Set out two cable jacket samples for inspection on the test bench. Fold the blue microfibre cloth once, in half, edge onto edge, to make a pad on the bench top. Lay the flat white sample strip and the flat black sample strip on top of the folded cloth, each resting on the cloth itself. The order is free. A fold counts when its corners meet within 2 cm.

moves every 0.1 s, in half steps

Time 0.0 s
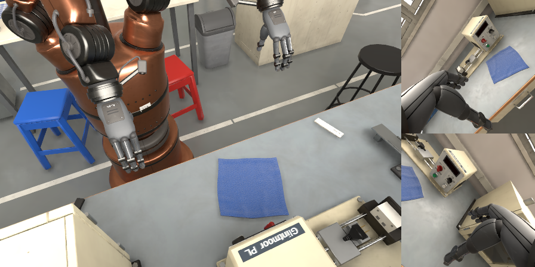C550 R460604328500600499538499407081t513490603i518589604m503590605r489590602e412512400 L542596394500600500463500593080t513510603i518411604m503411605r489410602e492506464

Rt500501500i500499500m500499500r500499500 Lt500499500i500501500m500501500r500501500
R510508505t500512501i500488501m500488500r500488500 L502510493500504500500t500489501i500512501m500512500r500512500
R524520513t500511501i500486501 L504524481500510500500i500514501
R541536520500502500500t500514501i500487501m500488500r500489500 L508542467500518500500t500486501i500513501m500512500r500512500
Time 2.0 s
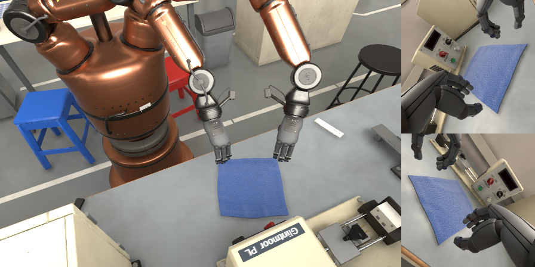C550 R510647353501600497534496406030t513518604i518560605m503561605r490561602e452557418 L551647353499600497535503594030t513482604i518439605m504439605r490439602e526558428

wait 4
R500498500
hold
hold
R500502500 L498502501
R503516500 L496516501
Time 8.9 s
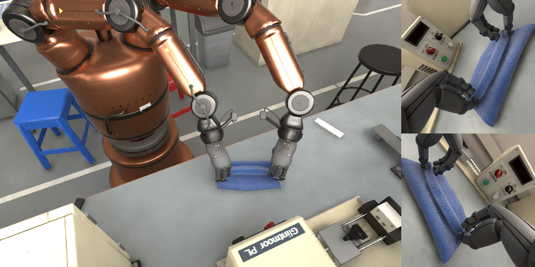C550 R511659343501600497532497405018t513524604i517554606m503555606r488557604e453570409 L548660344499600497536503593018t513475605i518445607m503445606r488444604e524572419

Rt500487500i501515499m500513500r501510498 Lt500514500i500486499m501487500r501493498
Ri501506500r501505498 Li499494499r501494499
Ri500502500m500501500r501502499
hold
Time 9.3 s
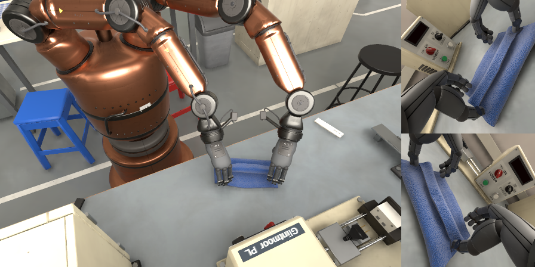C550 R511659343501600497532496405044t513511604i518568606m503568606r489567602e453570409 L548660344499600497537503593044t513489605i517432605m504432606r490433602e524573419

hold
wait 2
R499498496 L499498496
R499496483 L499496483
R500492472 L500492472
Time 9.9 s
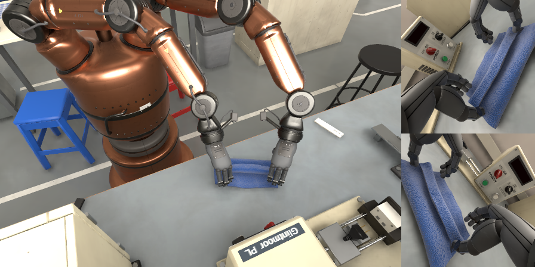C550 R511658341501600497532496405044t513511604i517567605m503567605r489568602e453570408 L547659342499600497537503593045t513490605i517432605m504432606r490432602e523573418

R500484469 L500484469
R498472476 L499472474
R495456491 L504454492
R491444508 L508444509
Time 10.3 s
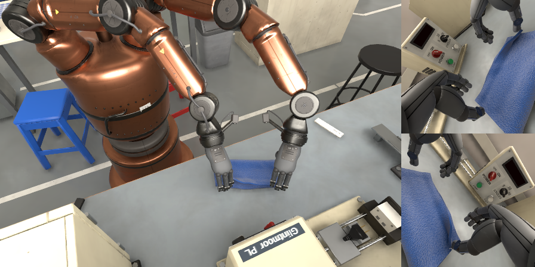C550 R511653336501600497532497405044t513511604i517567605m503567605r489568602e451566404 L548653337499600497537503593045t513490605i517432605m504432606r490432602e521572415

R486440527 L515442527
R484446537 L517446535e506446526
R484454534 L516452531
R487466524 L511464522
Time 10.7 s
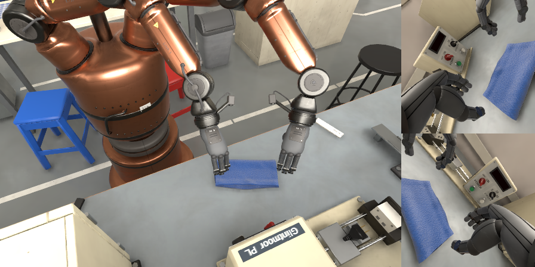C550 R508641343501600497532496405044t513511604i517567605m503567605r489568602e450553411 L551642343499600497537503593045t513490605i517432605m504432606r490432602e523562420

R492482512 L506482513
hold
L500500500
hold
hold
